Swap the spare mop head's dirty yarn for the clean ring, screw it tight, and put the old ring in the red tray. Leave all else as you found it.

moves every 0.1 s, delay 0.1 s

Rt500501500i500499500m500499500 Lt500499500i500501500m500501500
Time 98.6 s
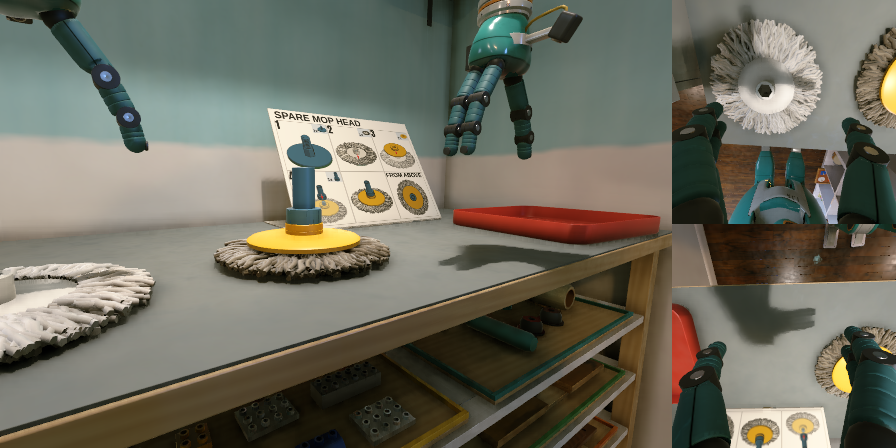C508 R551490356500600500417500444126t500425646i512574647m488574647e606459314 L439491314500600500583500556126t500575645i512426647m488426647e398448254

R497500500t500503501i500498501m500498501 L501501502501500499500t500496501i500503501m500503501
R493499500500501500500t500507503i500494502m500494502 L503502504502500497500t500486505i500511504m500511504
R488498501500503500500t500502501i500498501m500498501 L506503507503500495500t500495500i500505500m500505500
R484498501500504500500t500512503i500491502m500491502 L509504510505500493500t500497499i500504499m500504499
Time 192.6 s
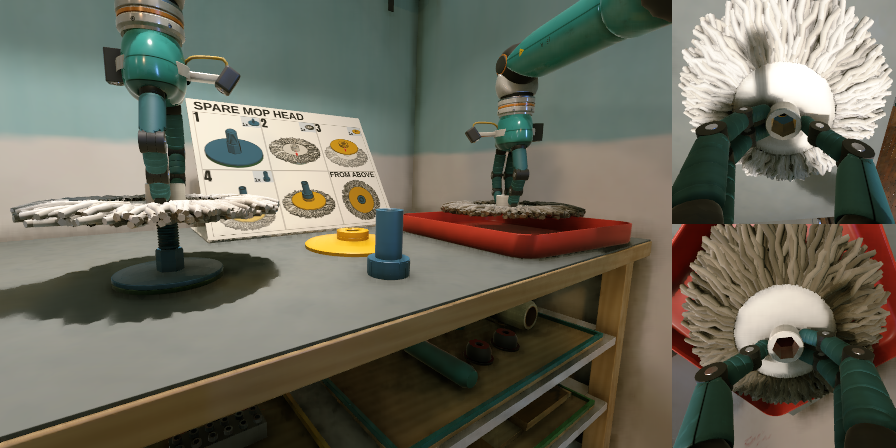C509 R581510404500600500519500598028t500477645i512524647m488521646e581454329 L453503338500600500536500407028t500524645i512477647m488480646e420457272

R498505498e503496498
R498507498
R498509498500500501500
R500511499
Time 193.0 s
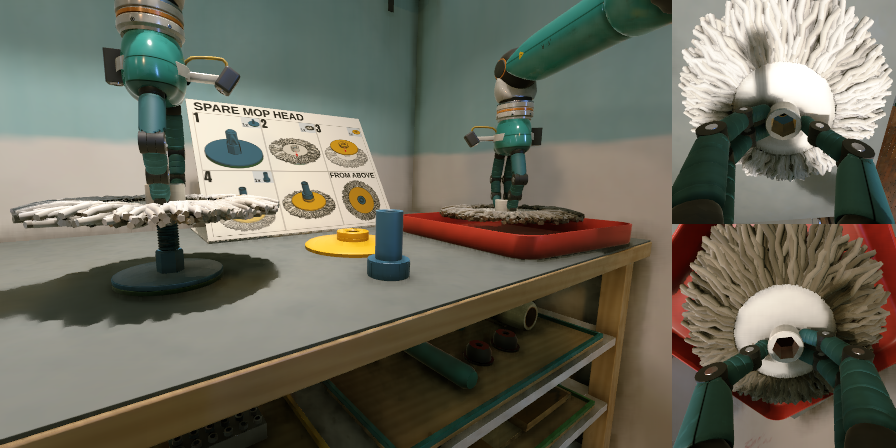C509 R580513403500600500519500598028t500477645i512524647m488521646e583453328 L453504338500600500536500407028t500524645i512477647m488480646e420457272

R500510500 L501500500
R499508500
R499506500
R500504500
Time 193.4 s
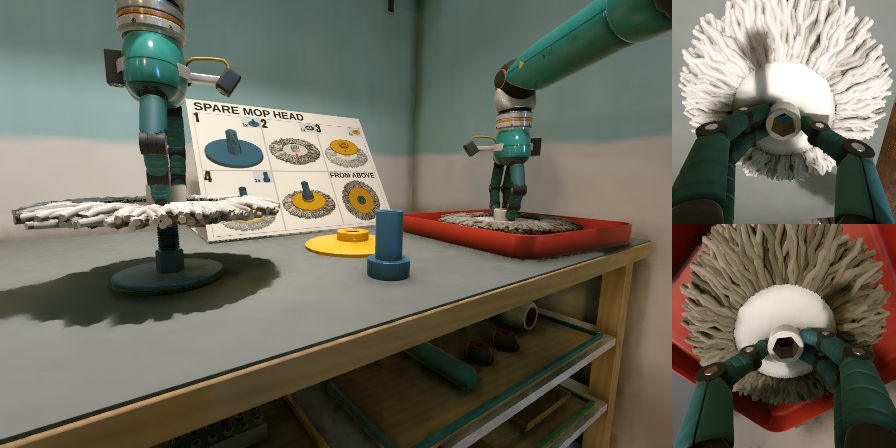C509 R580517403500600500519500598028t500477645i512524647m488521646e583454328 L453504338500600500536500407028t500524645i512477647m488480646e420457272

hold
hold
hold
R500500500
R500502500
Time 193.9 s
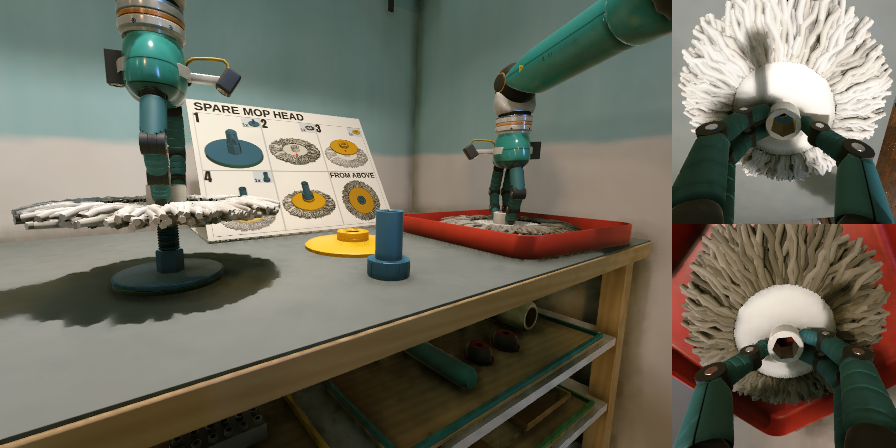C509 R580518403500600500519500598028t500477645i512524647m488521646e583454328 L453504338500600500536500407028t500524645i512477647m488480646e420457272

R500503500
R500503500
R500503500
R500503500
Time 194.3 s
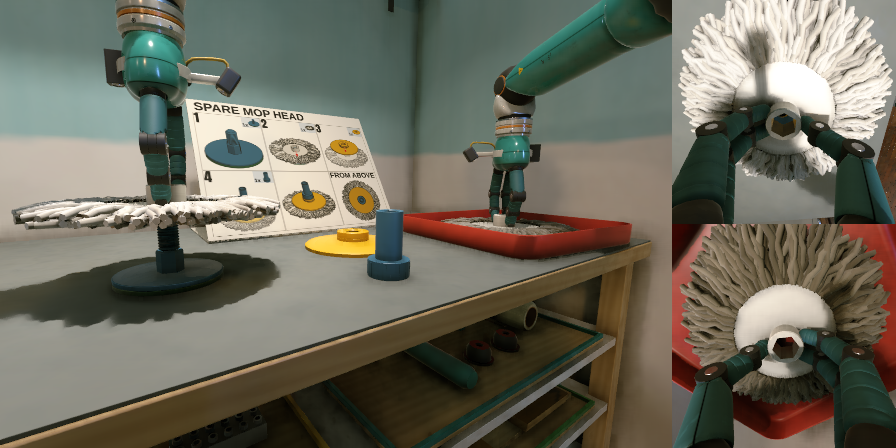C509 R580519403500600500519500598028t500477645i512524647m488521646e583455328 L453504338500600500536500407028t500524645i512477647m488480646e420457272

R500503500
R500503500
R500503500
R500500500
hold
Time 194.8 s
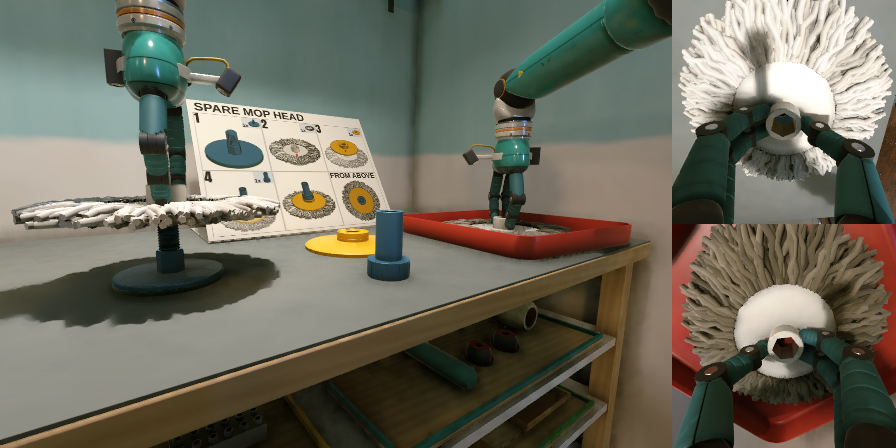C509 R580520403500600500519500598028t500477645i512524646m488521646e583455329 L453504338500600500536500407028t500524645i512477647m488480646e420457272

R500500500
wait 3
Rt500513496i500489497m500490497
Rt500501500i500499500m500499500
Rt500499500i500501500m500501500
Rt500498500i500503500m500503500
Rt500497500i500503500m500503500
Rt500493500i500507500m500508500
Rt500490500i500509500m500511500
Ri500506500m500509500
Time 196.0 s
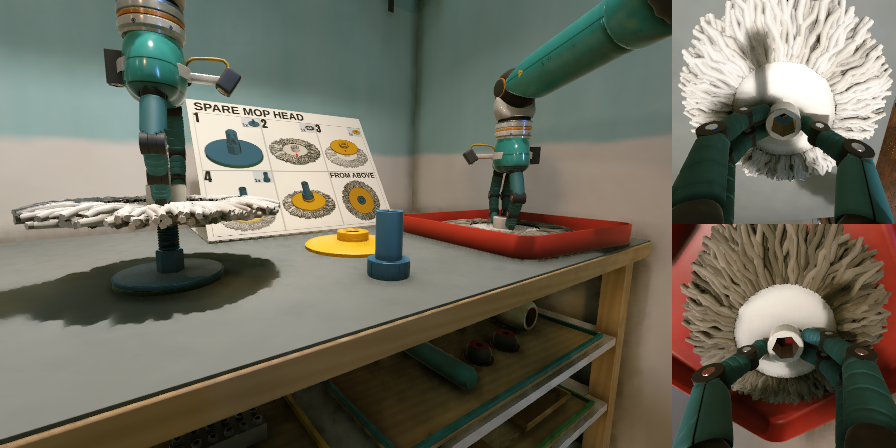C509 R580520403500600500519500598040t500471646i512530647m488527646e583455328 L453504338500600500536500407028t500524645i512477647m488480646e420457272

Rm500505500
hold
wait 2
L500501500
L500503500
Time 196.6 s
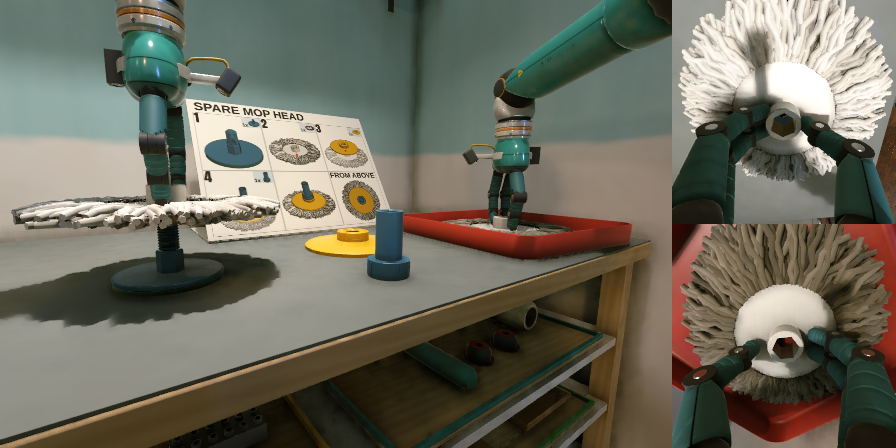C509 R580520403500600500519500598052t500465646i512534647m488534646e583455328 L453504338500600500536500407028t500524645i512477647m488480646e420457272

L500504500
L500505500
L500505500
L500505500
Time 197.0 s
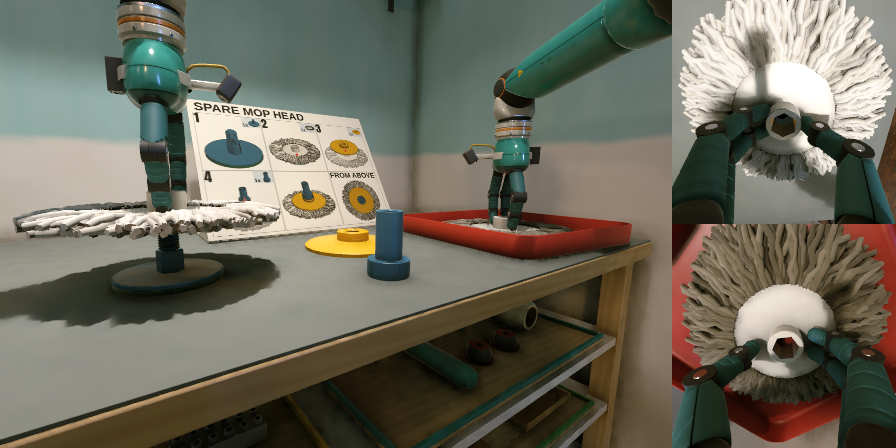C509 R580520403500600500519500598052t500465646i512534647m488534646e583455328 L453506338500600500536500407028t500524645i512477647m488480646e420458272

L500505500
L500505500
L500505500
L500505500
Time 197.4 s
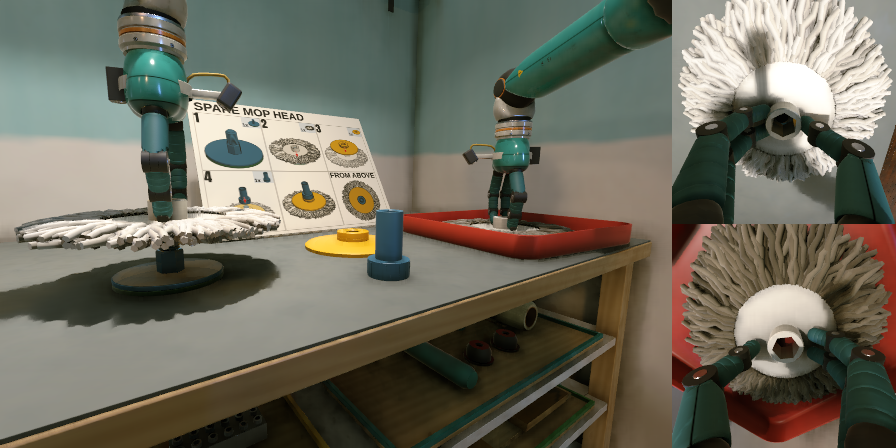C509 R580520403500600500519500598052t500465646i512534647m488534646e583455328 L453508338500600500536500407028t500524645i512477647m488480646e420459272

L500505500
L500505500
L500505500
L500505500
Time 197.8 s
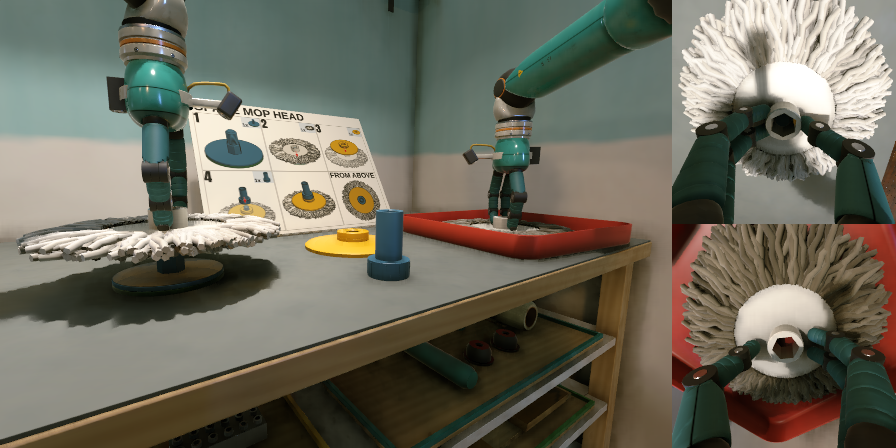C509 R580520403500600500519500598052t500465646i512534647m488534646e583455328 L453510338500600500536500407028t500524645i512477647m488480646e419460272

L500504500
L500504500
L500504500
hold
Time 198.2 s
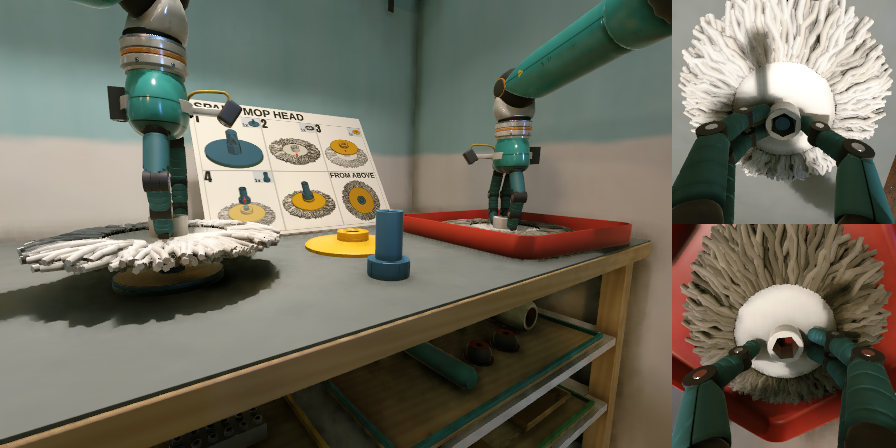C509 R580520403500600500519500598052t500465646i512534647m488534646e583455328 L453513338500600500536500407028t500524645i512477647m488480646e419462272

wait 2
L500500500
L500501500
L500503501
L500504501
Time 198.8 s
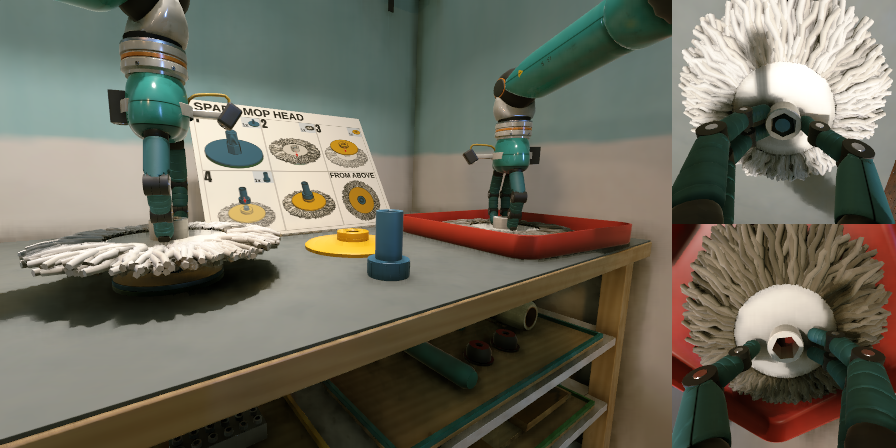C509 R580520403500600500519500598052t500465646i512534647m488534646e583455329 L453513338500600500536500407028t500524645i512477647m488480646e419462272

L500503500
L500503499
L499503500
L499503500
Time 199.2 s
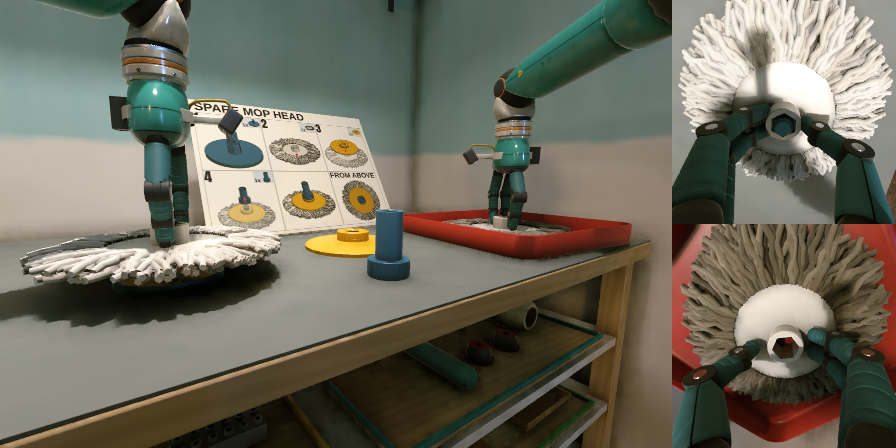C509 R580520403500600500519500598052t500465646i512534647m488534646e583455328 L453515338500600500536500407028t500524645i512477647m488480646e419463272

L500504500t500476490i500519493m500517494
L500504500
L500500500
hold
hold
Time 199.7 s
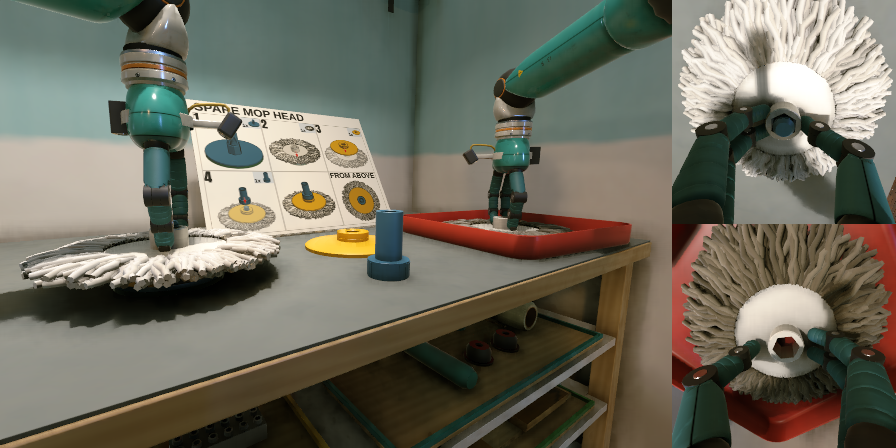C509 R580520403500600500519500598052t500465646i512534647m488534646e583455329 L453515338500600500536500407028t500524645i512477647m488480646e419463273

hold
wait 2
L500499500500497500500
L500498500500493500500
L500498500500489500500
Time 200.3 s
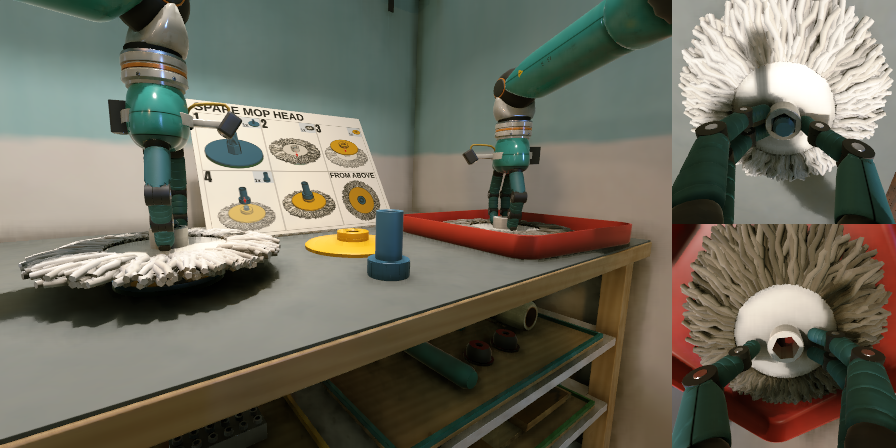C509 R580520403500600500519500598052t500465646i512534647m488534646e583455329 L453515338500600500541500409028t500524645i512477647m488480646e419463272

L500499500500487500500
L500500500500486500500
L500500500500485500500
L501500500500485500500
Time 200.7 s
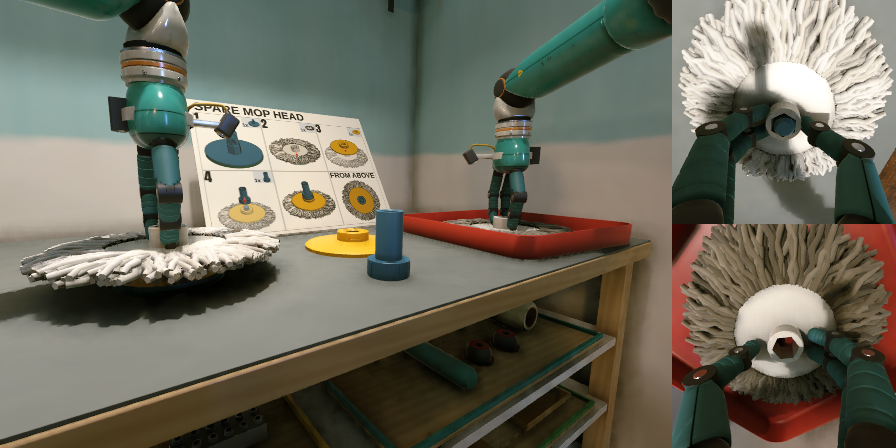C509 R580520403500600500519500598052t500465646i512534647m488534646e583455329 L453515338500600500557500418028t500524645i512477647m488480646e419463272

L501499500500486500500
L500499500500486500500
L500500500500487500500
L500500500500492500500
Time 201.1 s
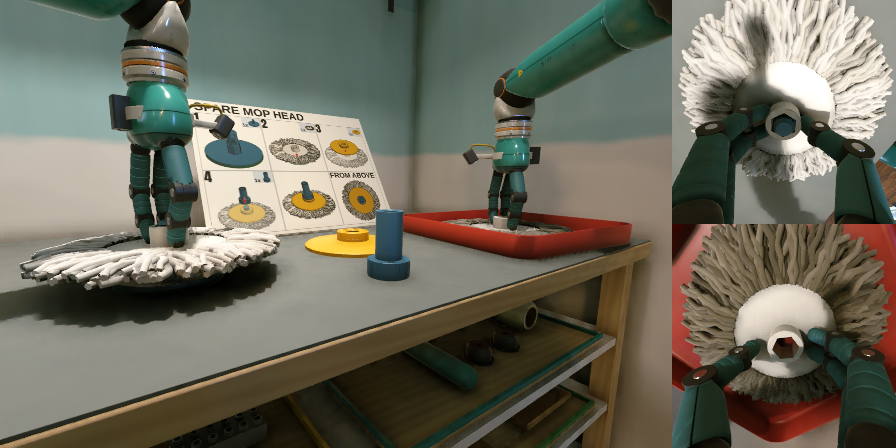C509 R580520403500600500519500598052t500465646i512534647m488534646e583455328 L453515338500600500575500433028t500524645i512477647m488480646e419463272

L500500500500497500500
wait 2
L500500500
L500502500
L500503500
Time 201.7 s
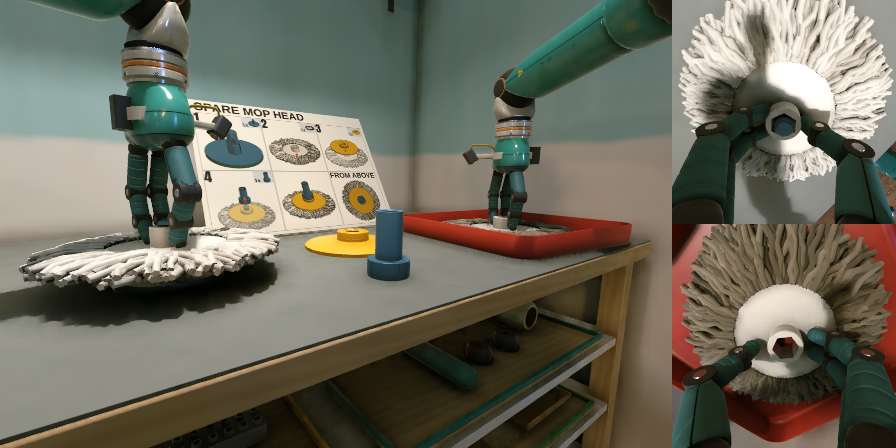C509 R580520403500600500519500598052t500465646i512534647m488534646e583455328 L453515338500600500576500436028t500524645i512477647m488480646e419463272

L500503500
L500503500
L500503500
L500503500
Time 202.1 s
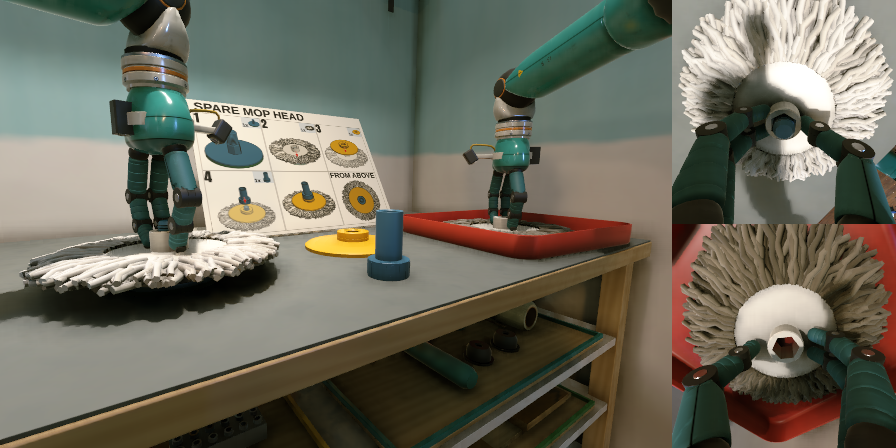C509 R580520403500600500519500598052t500465646i512534647m488534646e583455329 L453516338500600499576500435028t500524645i512477647m488480646e419464273

L500503500
L500503500
L500502500
L500502500
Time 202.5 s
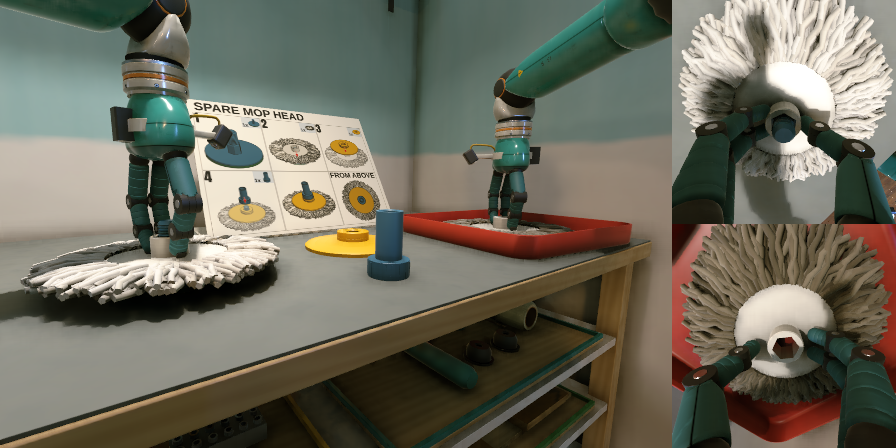C509 R580520403500600500519500598052t500465646i512534647m488534646e583455329 L453518338500600500576500435028t500524645i512477647m488480646e419464273

L500503500
L500503500
L500503500
L500503500
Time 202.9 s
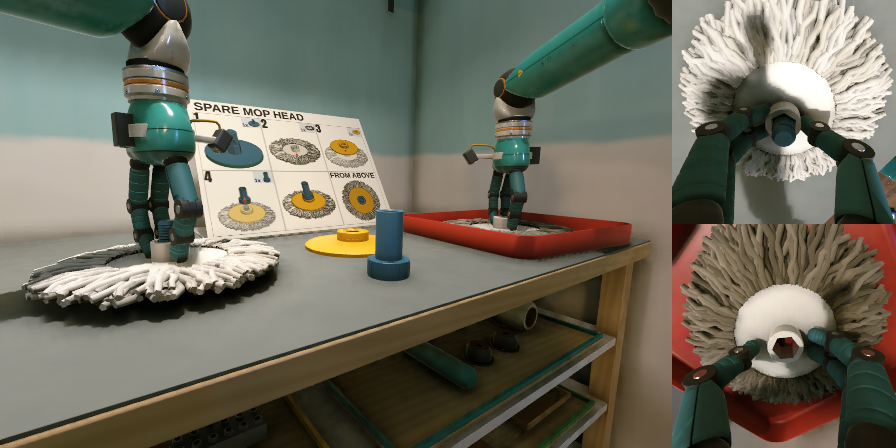C509 R580520403500600500519500598052t500465646i512534647m488534646e583455329 L453519338500600500576500435028t500524645i512477647m488480646e419465273

L500503500
L500503500
L500503500
L500503500
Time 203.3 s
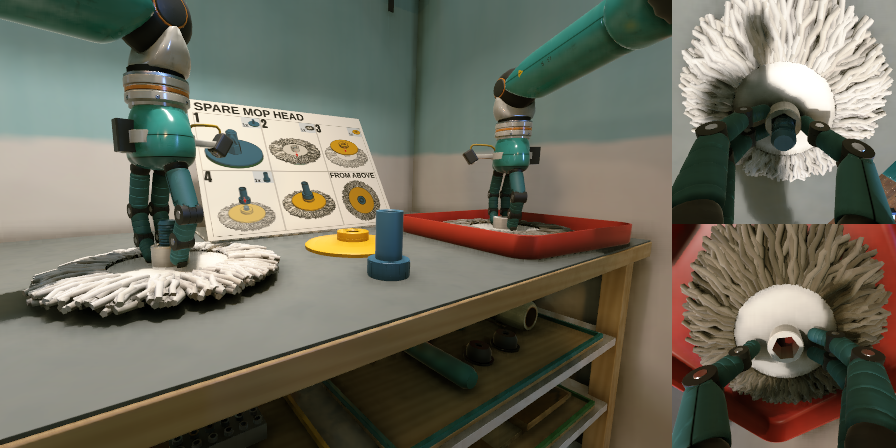C509 R580520403500600500519500598052t500465646i512534647m488534646e583455328 L453520338500600500576500435028t500524645i512477647m488480646e418466273

L500503500
L500504499
L500500500
hold
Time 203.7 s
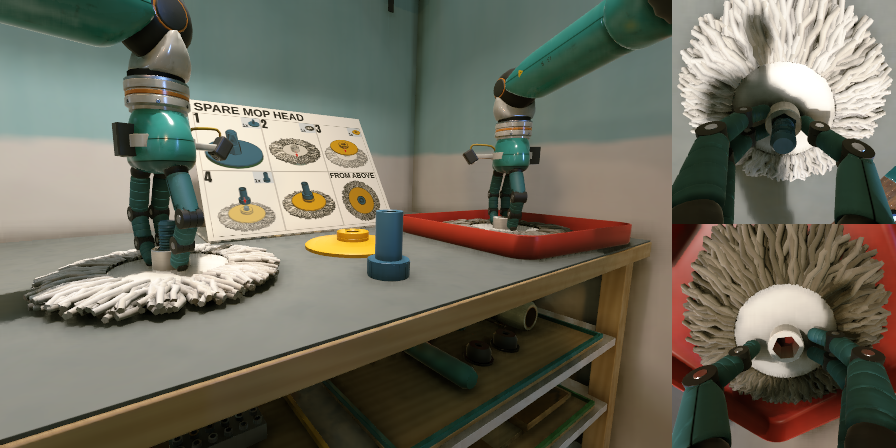C509 R580520403500600500519500598052t500465646i512534647m488534646e583455329 L453521338500600500576500435028t500524645i512477646m488480646e418466273

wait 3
L500500500
Lt500487496i500511497m500509498
Lt500499500i500501500m500501500
Lt500501500i500499500m500499500
Lt500502500i500497500m500497500
Lt500503500i500496500m500496500
Lt500507500i500493500m500490500
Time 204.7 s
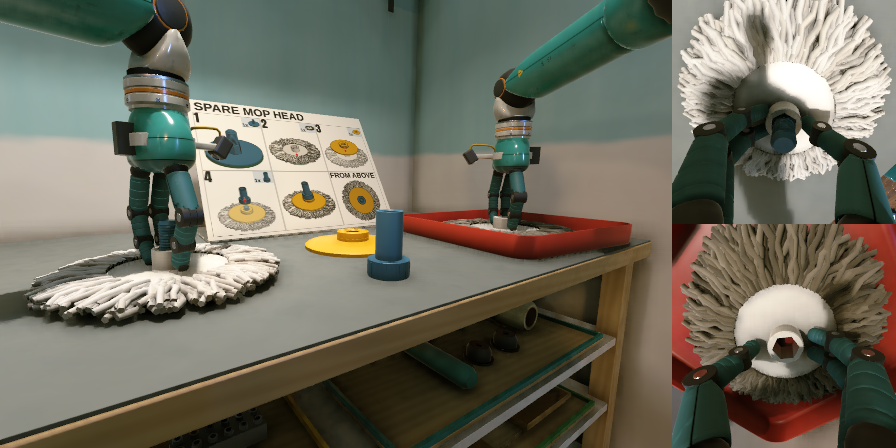C509 R580520403500600500519500598052t500465646i512534647m488534646e583455329 L453521338500600500576500435033t500527645i512475647m488477647e418466273

Lt500510500i500489500m500487500
Lt500506500i500489500
Lt500503500i500491500m500492500
Li500497500
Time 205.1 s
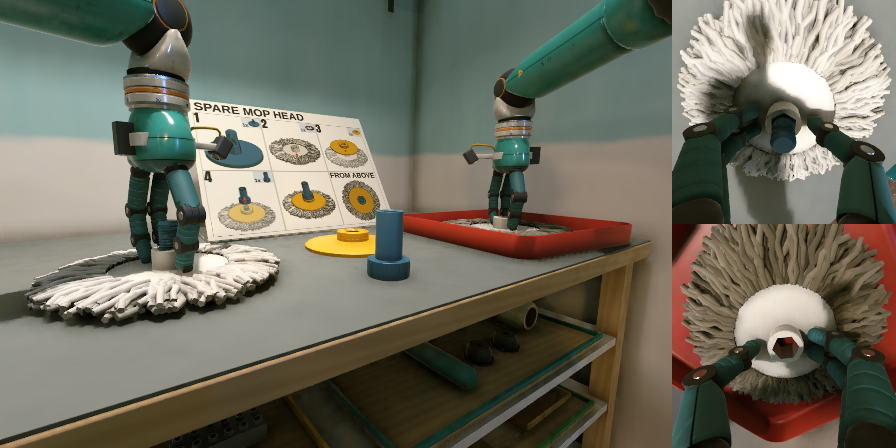C509 R580520403500600500519500598052t500465646i512534647m488534646e583455329 L453521338500600500576500435052t500535645i512465647m488466647e418466273

Lm500500499
Li500501500m500501500
Lm500502500
Li500502500
hold
R500498500t500498500i500502500m500502500 L500499499t500502500i500501500m500499500
R500492500 L500497499
R500486500t500497500i500503500m500503500 L500493500t500503500i500499500m500498500
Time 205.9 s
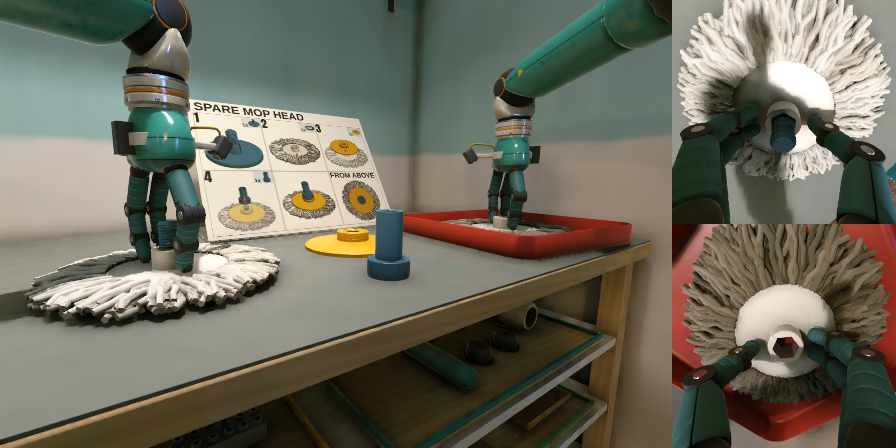C509 R580519403500600500519500598054t500464645i512535647m488535646e583454328 L453520338500600500576500435054t500536645i512464647m488465646e418466272

R500480500 L500490501
R498477499t500498500i500503500m500503500 L500488500t500502500i500498500m500497500
R492479497500499500500i500502500 L500487500t500502500m500498500
R484485495500497500500 L500485500t500503500i500497500m500497500
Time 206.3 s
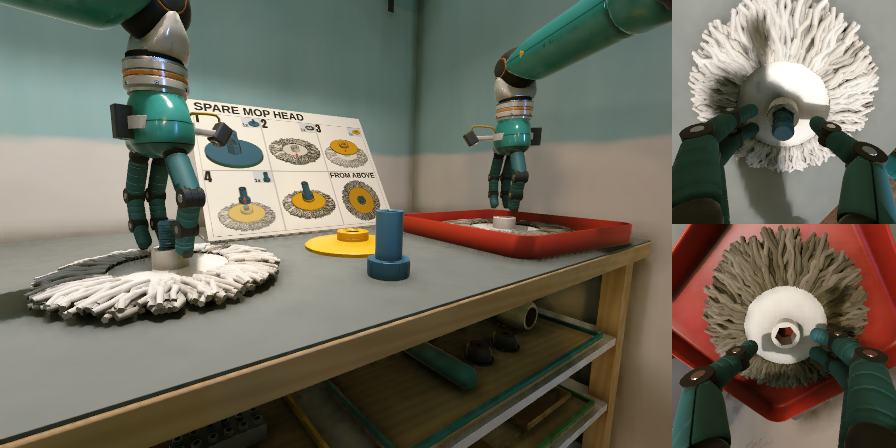C509 R579511403499600500519500598058t500462645i512537647m488537646e582452328 L453516338500600500576500435057t500538645i512463647m488463646e419464272

R476493493500495500500 L500485500
R471498492499495500500t500499500 L499486500501500499500t500503500i500497500m500497500
R470500491499495500500 L499487500502501498500
R469500491500495500500 L499489499504502497500t500503500i500497500m500497500
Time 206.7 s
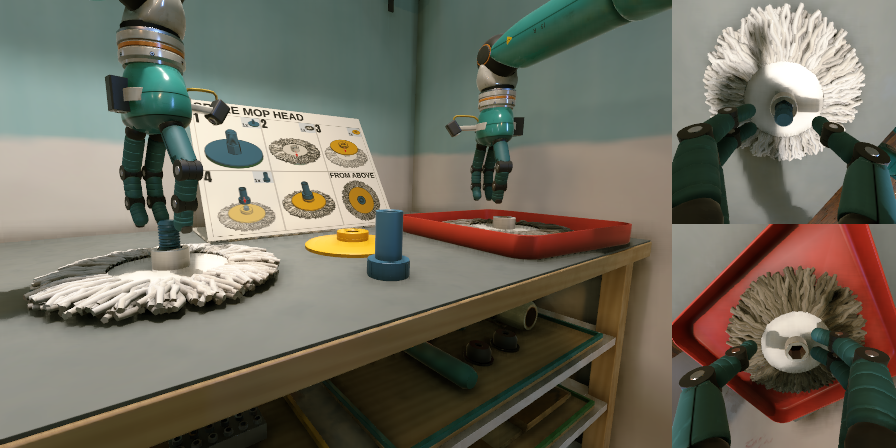C509 R568508400500600500512500599060t500461645i512538647m488538646e584449327 L453510338501600501576500435063t500541645i512461647m488461646e419460272

R470500491500495500500 L499491499506502495500m500497500
R470500491500495500500i500501500m500501500 L499494499507503492500t500504500i500496500m500496500
R469500491500494500500 L498496499509504490500
R469500491500494500500 L497497498511504489500t500504500i500496500m500496500
